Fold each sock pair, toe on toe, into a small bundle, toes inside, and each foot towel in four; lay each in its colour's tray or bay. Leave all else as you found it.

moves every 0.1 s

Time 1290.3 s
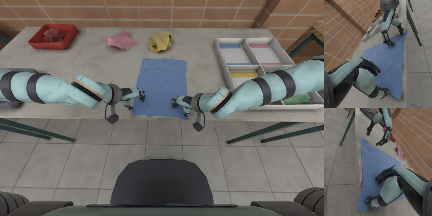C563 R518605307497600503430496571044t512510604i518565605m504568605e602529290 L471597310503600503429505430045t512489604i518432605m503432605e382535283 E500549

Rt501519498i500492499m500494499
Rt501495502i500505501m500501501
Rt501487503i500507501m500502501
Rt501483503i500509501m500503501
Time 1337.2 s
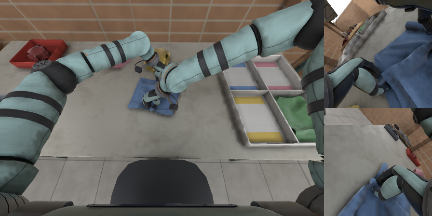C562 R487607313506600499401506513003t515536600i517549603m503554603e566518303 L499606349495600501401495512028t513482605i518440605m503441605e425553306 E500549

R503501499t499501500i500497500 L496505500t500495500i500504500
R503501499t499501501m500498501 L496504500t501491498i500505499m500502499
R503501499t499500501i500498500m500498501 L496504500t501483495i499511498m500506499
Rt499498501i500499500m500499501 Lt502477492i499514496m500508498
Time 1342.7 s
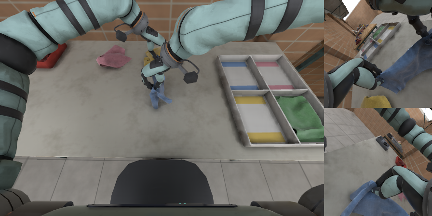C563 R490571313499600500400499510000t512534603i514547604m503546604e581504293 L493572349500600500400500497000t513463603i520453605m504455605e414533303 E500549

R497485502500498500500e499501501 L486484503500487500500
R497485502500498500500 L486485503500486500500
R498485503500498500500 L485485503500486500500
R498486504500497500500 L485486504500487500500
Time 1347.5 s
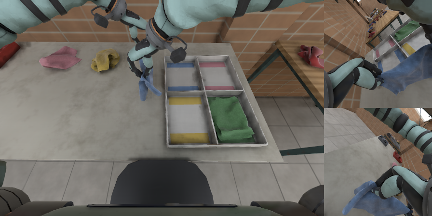C562 R482562317500600500401500510000t512534603i514547604m503546604e574502295 L479561351501600500405501469000t513463603i521454605m504455605e403526297 E500549

R487498499 L487499499 B500485500
R487499499 L487498499 B500485500
R486499498 L486498499 B500485500
R486498498 L486499499 B500486500
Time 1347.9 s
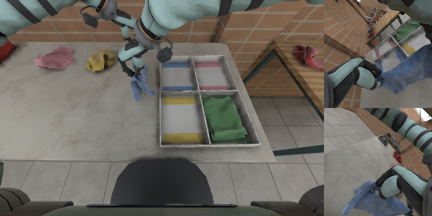C562 R476562317500600500401500511000t512534603i514547604m503546604e568502296 L473561352501600500405501469000t513463603i521454605m504455605e399527295 E500549

R487498499 L487499499 B500487500
R488499499 L488498498 B500487500
R490499499 L489498498 B500488500
R492498499e491500501 L492498499 B500491500
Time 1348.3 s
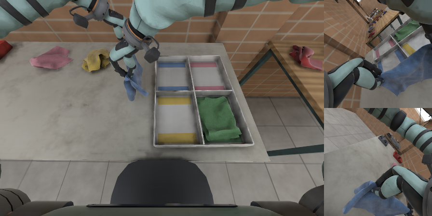C562 R471562317500600500401500510000t512534603i514547604m503546604e563502297 L468561351501600500405501469000t513463603i521454605m504455605e397527293 E500549

R494498498 L494498499 B500493500
R495499498 L495499499 B500495500
L497499499
R498499499 L497498499
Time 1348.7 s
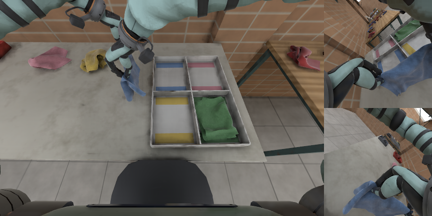C562 R468562317500600500401500510000t512534603i514547604m503546604e560502297 L465562352501600500405500469000t513463603i521454605m504455605e395527293 E500549

R496498498500499500500 L495498498500499500500 B500500497
R494498497 L493498497500498500500 B500500493
R494498497500498500500 L492498496500498500500 B500500490
R492498496500497500500 L489498495500498500500 B500500488
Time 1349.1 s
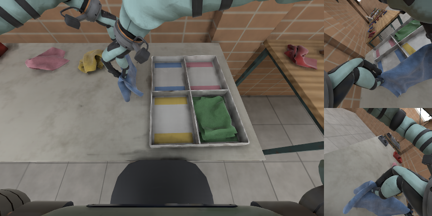C562 R466562316500600500400500509000t512534603i514547604m503546604e559503297 L463562351501600500405501467000t513463603i521454605m504455605e393527291 E500549

R490499495501497501500 L486499495500497501500 B500500485
R488499495501497501500 L483499494500496501500 B500500483
R486498494500496500500 L482498493500496500500 B500500481
R486498493500496500500 L480498492500496500500 B500500480
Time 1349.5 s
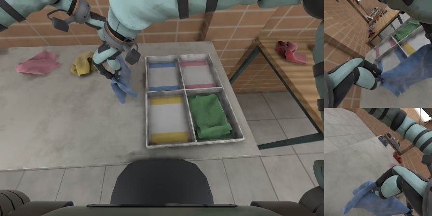C562 R460562315500600500400500504000t512534603i514547604m503546604e554505298 L455562349500600500407500463000t513463603i521454605m504455605e388527287 E500549

R485499492500496501500 L480498492500496500500 B500500479
R485499492500496501500 L480498492500496500500 B500500478
R486499493500496500500 L480498491500496500500 B500500478
R486498492500495500500e483504500 L480499491499496500500e489494485 B500500479
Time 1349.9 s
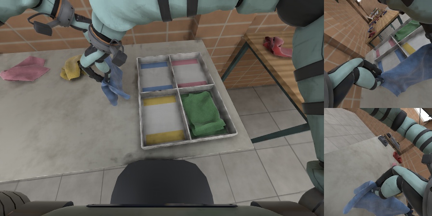C562 R452562312500600500400500497000t512534603i514547604m503546604e547507299 L445562346501600500410501456000t513463603i521454605m504455605e381526279 E500549

R486498492500496500500e484504499 L481499491499496501500e491495486 B500500480
R487498492501496501500 L483497491500496501500 B500500481
R489498493501497501500 L485498492500496500500 B500500483
R491498494500497500500 L487498493500497500500 B500500485
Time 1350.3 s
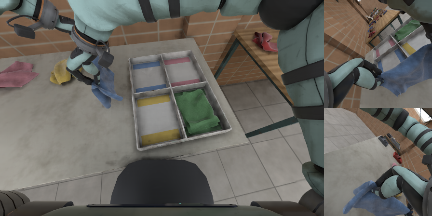C562 R446561309499600500400499491000t512534603i514547604m503546604e541508298 L437561342501600500413501451000t513463603i521454605m504455605e376524272 E500549

R493499494 L490498494500498500500 B500500488
R495499496500498501500 L493498495 B500500491
R497499496 L495498496500499500500 B500500493
L498499497
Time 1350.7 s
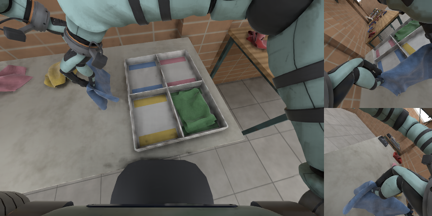C562 R443561307499600500401499487000t512534603i514547604m503546604e538509298 L433561341501600500414501449000t513463603i521454605m504455605e374523268 E500549

hold
R501498499
hold
hold
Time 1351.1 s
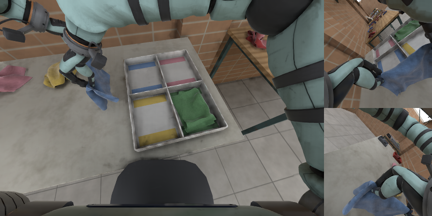C562 R443561307499600500401499487000t512534603i514547604m503546604e538509298 L432561340501600500414501448000t513463603i521454605m504455605e374523268 E500549

hold
hold
hold
hold
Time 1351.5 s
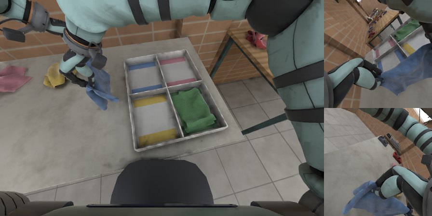C562 R443561307499600500401499487000t512534603i514547604m503546604e538509298 L432561340501600500414501448000t513463603i521454605m504455605e374523268 E500549

hold
hold
hold
hold
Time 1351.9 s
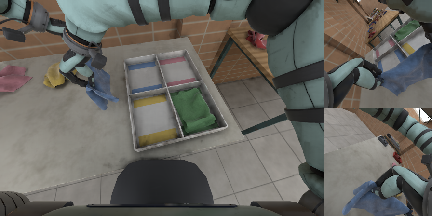C562 R443561307499600500401499487000t512534603i514547604m503546604e538509298 L432561340501600500414501448000t513463603i521454605m504455605e374523268 E500549

R500499500 L500499500
R497500509500502500500 L496500510
R493501519500504500500 L493502520500499500500
R491502524500504500500 L492503523500498501500
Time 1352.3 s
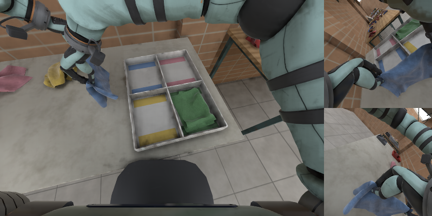C562 R441562312499600500400499490000t512534603i514547604m503546604e535512299 L430562345501600499415501448000t513463603i521454605m504455605e376525271 E500549

R490502524501504500500 L493503523
R489502523501505500500 L492502523501498501500
R489502523501505500500 L491502523
R490502522501504500500 L492501524
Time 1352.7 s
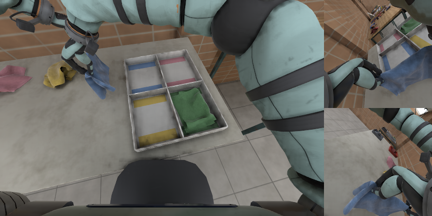C562 R436564323500600499400500497000t512534603i514547604m503546604e527517298 L427564356500600499416500446000t513463603i521454605m504455605e380528278 E500549

R493503521501504500500 L495502524501498501500
R500509513 L501508516
R507514505 L506514507
R510516502 L509516502
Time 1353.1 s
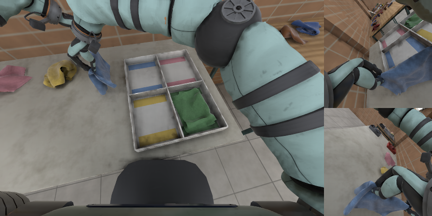C563 R436568329500600500400500500000t512534603i514547604m503546604e524523297 L426569364500600499417500445000t513463603i521454605m504455605e385531283 E500549

R510516502 L510515500
R510514502 L510513500
R510511501500501500500 L511510501
R510510501 L512509502e507503508
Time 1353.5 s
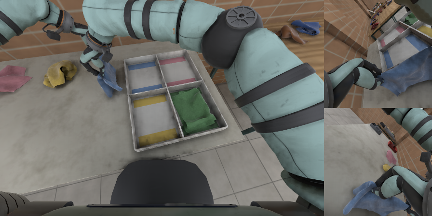C562 R439575331500600500400500501000t512534603i514547604m503546604e528526300 L430575365500600500417500445000t513463603i521454605m504455605e385534285 E500549

R511509501 L512508502
R512507502 L513505502
R514504503 L515503502
R515503503 L516502502
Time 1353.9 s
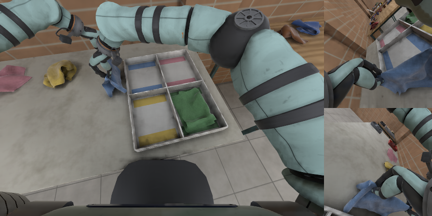C563 R444579332500600500400500501000t512534603i514547604m503546604e533527302 L436579366500600500417500445000t513463603i521454605m504455605e388534287 E500549

R516503503 L515503502
R516503502 L515503502
R516502502 L516503502
R519502503500499501500 L518503502
